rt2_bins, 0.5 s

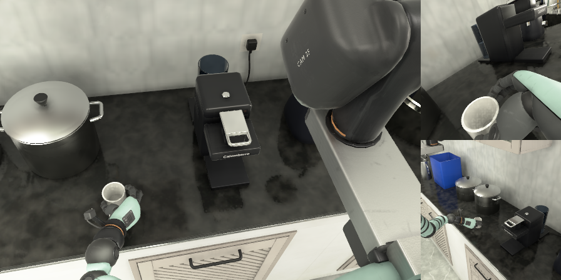R 565 292 61, 74 34 -58, 42 -91 1, 64, tips 15 8 124, 24 86 125, 5 89 125, -11 40 66, -27 38 59. Camera 27 184 1026, 58 -17 -80, -20 -98 7

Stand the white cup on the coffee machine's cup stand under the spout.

0 134 131 123 128 128 128 141 130 148 124 127 120 127 128 119 127 128 128 126 128 128 126
